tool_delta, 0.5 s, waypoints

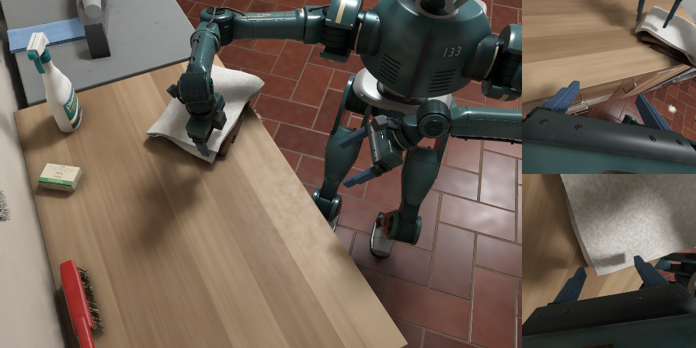R -104 866 763, 9 97 22, 36 -24 90, 86. L 210 815 644, -71 71 2, 2 0 100, 101. Camera 940, 2 80 60, 100 -2 0

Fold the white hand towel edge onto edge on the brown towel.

R500499513500500500494 L500500500
